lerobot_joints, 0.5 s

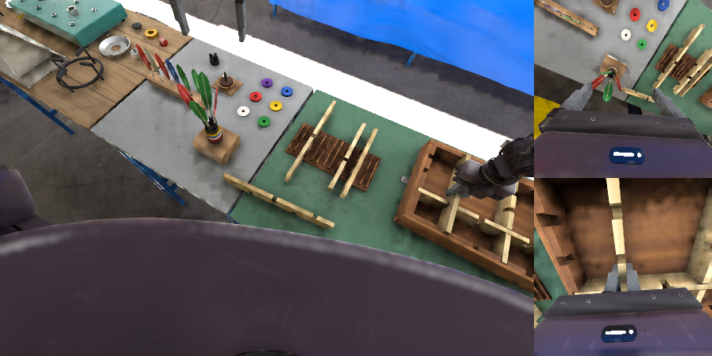R joints 85 72 -111 82 -64 2 122, 440 -484 44, 0 0 -100, -37 -93 0, 12. L joints 130 23 -126 75 -83 40 133, 564 196 365, 0 0 -100, 0 -100 0, 110. Torso joints 817. Base. Camera 117 8 660, 42 7 -91, 16 -99 0
{"right_j1.pos": 84.9, "right_j2.pos": 72.2, "right_j3.pos": -111.2, "right_j4.pos": 82.1, "right_j5.pos": -63.7, "right_j6.pos": 2.1, "right_j7.pos": 122.3, "right_grip.pos": 11, "left_j1.pos": 130.3, "left_j2.pos": 23.0, "left_j3.pos": -126.1, "left_j4.pos": 75.3, "left_j5.pos": -83.4, "left_j6.pos": 39.5, "left_j7.pos": 132.7, "left_grip.pos": 100, "t1.pos": 817.2, "forward.pos": 0.0, "left.pos": 0.0, "turn_left.pos": 0.0}

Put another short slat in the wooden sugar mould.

{"right_j1.pos": 83.7, "right_j2.pos": 71.7, "right_j3.pos": -111.3, "right_j4.pos": 81.4, "right_j5.pos": -62.5, "right_j6.pos": 2.0, "right_j7.pos": 122.4, "right_grip.pos": 0, "left_j1.pos": 130.3, "left_j2.pos": 23.0, "left_j3.pos": -126.1, "left_j4.pos": 75.4, "left_j5.pos": -83.4, "left_j6.pos": 39.5, "left_j7.pos": 132.7, "left_grip.pos": 100, "t1.pos": 817.2, "forward.pos": 0.0, "left.pos": -0.2, "turn_left.pos": 0.0}
